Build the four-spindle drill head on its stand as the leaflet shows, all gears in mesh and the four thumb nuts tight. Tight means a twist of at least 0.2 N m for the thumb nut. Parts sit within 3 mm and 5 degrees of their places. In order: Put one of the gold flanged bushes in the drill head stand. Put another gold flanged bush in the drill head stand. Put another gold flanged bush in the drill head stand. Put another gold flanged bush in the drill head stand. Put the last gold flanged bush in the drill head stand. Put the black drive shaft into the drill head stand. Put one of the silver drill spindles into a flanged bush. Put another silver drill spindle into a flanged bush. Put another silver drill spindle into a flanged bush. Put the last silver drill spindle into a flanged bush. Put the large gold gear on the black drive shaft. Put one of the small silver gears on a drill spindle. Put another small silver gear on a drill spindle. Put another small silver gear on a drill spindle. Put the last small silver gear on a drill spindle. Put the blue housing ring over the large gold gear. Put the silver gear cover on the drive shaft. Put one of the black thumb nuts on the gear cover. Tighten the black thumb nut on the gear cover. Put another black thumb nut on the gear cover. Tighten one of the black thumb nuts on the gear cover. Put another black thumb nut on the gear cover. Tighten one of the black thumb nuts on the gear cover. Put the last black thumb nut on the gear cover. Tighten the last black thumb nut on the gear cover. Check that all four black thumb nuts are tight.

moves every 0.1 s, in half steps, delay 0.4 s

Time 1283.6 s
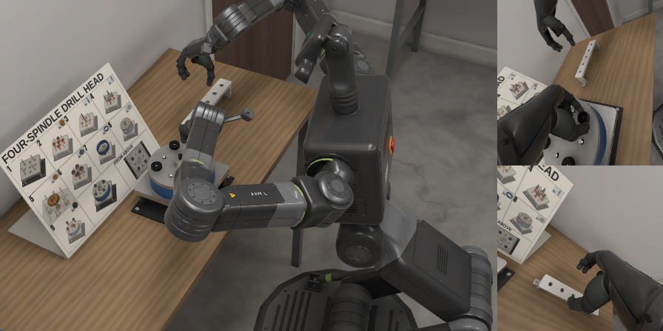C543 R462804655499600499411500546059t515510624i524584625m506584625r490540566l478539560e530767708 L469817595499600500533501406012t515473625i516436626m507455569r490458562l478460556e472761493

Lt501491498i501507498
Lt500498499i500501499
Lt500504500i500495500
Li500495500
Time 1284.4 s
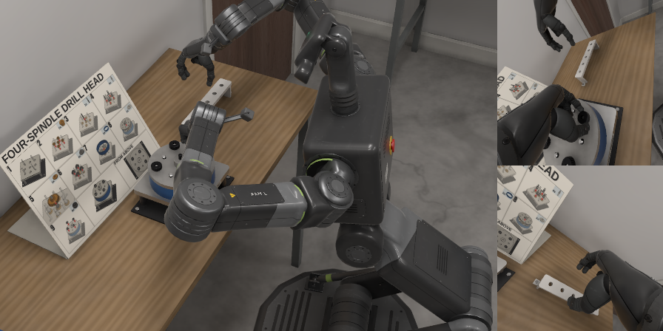C543 R462804655500600499411500546059t515510624i524584625m506584625r490540566l478539560e530767708 L469817595499600500533500406015t514475625i517434626m507455569r490458562l478460556e472761493

Lt500499500i499500500m500500502r500500501
Lt500500499m499501505r500502503l500500501
Li498499500r500502504l500500502
Lt500501500m500500502
L502494499m500500501r500500501
L502490499t500503501i500497500l501501501
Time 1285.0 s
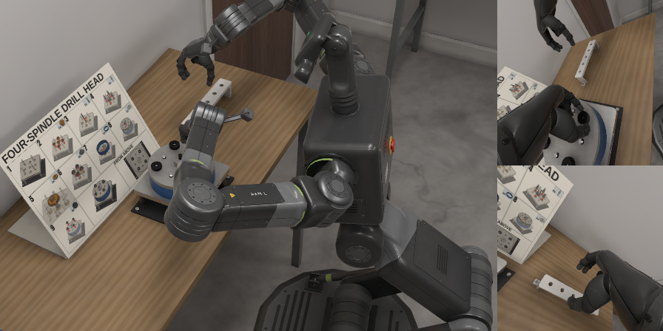C543 R462804655500600499411500546059t515510624i524584625m506584625r490540566l478539560e530767708 L469817595499600500533500406018t515476625i516431626m507455570r490458563l478460557e472761493

L502488499500494500500
L502488499500486500500
L502490499500476500500
L502492499500470500500t501502500i500499500
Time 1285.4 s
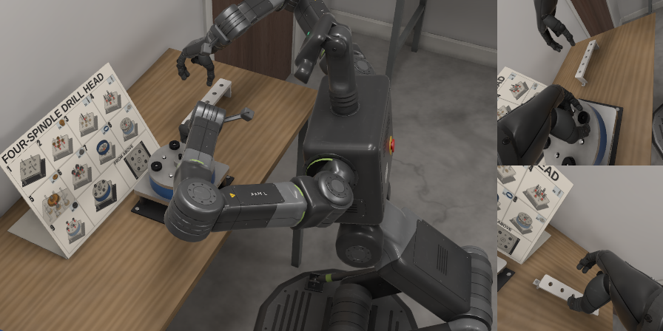C543 R462804655500600499411500546059t515510624i524584625m506584625r490540566l478539560e530767708 L469816595500600500533500406019t514477624i515430626m506456574r490460566l478460558e472761493

L503492497500466500500
L503492497500466500500i500498500
L502494499500466500500e506470522
L502494499500466500500t500502500i500498500
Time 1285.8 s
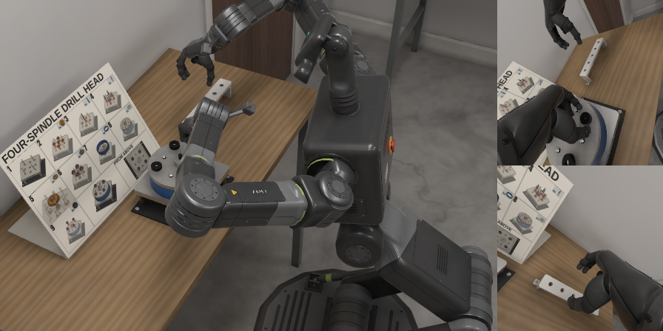C543 R462804655500600499411500546059t515510624i524584625m506584625r490540566l478539560e530767708 L469815595500600500544500410023t515479625i515427626m506456574r490460566l479460559e473759493

L502492499500466500500
L502494499500468500500i500499500
L502494499498472501500
L502494499498478501500t500501500i500499500
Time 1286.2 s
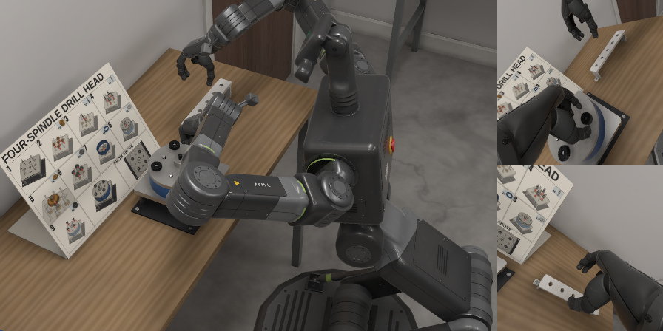C543 R462804655500600499411500546059t515510624i524584625m506584625r490540566l478539560e530767708 L469813594500600500565500424025t515481625i515425626m506456574r490460566l479461559e474754496

L503494497500484500500
L503496497500488500500
hold
L502498499
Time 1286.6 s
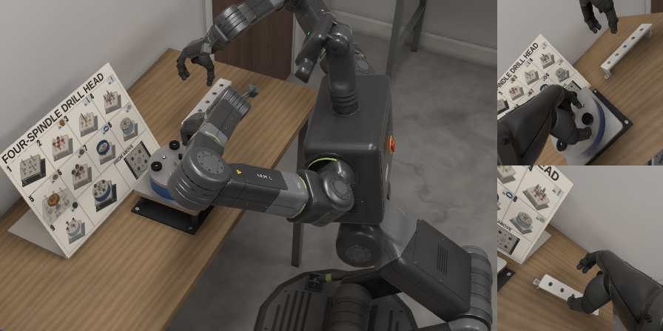C543 R462804655500600499411500546059t515510624i524584625m506584625r490540566l478539560e530767708 L469812594500600500580500440027t515482625i515424626m506456574r490460566l479461559e475749501

hold
hold
hold
Lt500505500i501494501m500500507
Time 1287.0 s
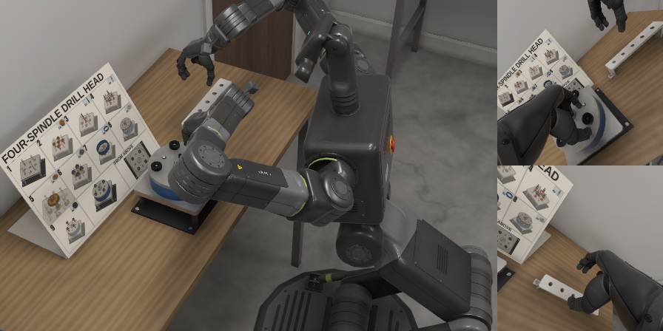C543 R462804655500600499411500546059t515510624i524584625m506584625r490540566l478539560e530767708 L469812594500600500584500446028t515483625i515423626m506456574r490460566l479461559e475747504

Lt500514501i503485501m499495525
Lt500523499i505476499m499471544
Lt500524498i506478498m500448542
Li506486497m501448524
Lm502464506
Li502498500m501483500
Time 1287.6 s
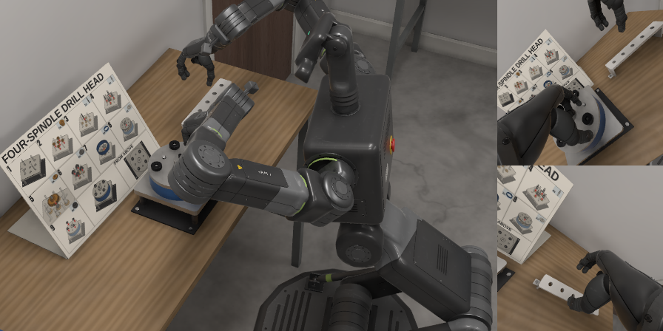C543 R462804655500600499411500546059t515510624i524584625m506584625r490540566l478539560e530767708 L469812594500600500584500446043t515492626i517413627m506455591r490460566l479461559e475747504

hold
hold
hold
hold
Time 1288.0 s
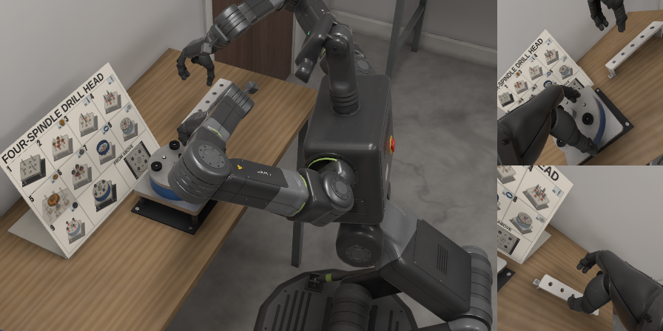C543 R462804655500600499411500546059t515510624i524584625m506584625r490540566l478539560e530767708 L469812594500600500584500446096t515512623i524394624m506398625r490460566l479461559e475747504

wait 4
L502500499t500492501i500508501m500504500
Lt500489501i500511501m500508500
L503502500t500485501i500514501m500512500
L503504497t500487500i500512500m500512500
L503506497t500488500i500512500m500512500
L503506497t500487500i500511500m500512500
